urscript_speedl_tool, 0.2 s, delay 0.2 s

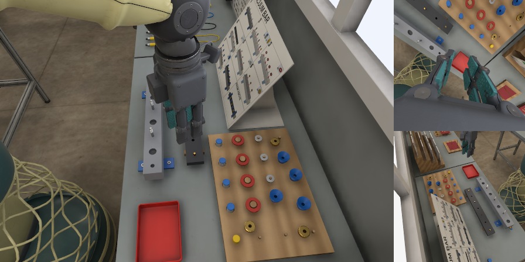R -34 379 303, -1 100 0, 46 0 -89, 31. Camera 668, -2 80 60, 100 3 0

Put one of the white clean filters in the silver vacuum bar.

speedl(in_tool([0.112, 0.081, 0.182, -0.02, 0.01, -1.03]), a=5)
rq_move(185)
